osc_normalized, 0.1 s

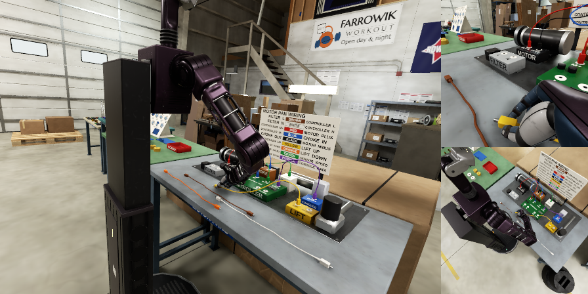R 310 -42 23, -35 56 -75, 85 53 0, 1, tips 13 30 104, 13 50 105, 5 37 58, -8 34 52, -17 33 47. Base. Camera -326 -779 463, 63 74 -24, 77 -63 8

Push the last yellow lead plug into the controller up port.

[0.030, -0.067, 0.124, -0.049, -0.032, 0.027, 1.00, -0.003, -0.006, 0.006, -0.006, 0.007, 0.006, 0.000, 0.000, 0.000, 0.001, -0.001, -0.010, 0.000, 0.000, 0.000, 0.000, 0.000, 0.000]
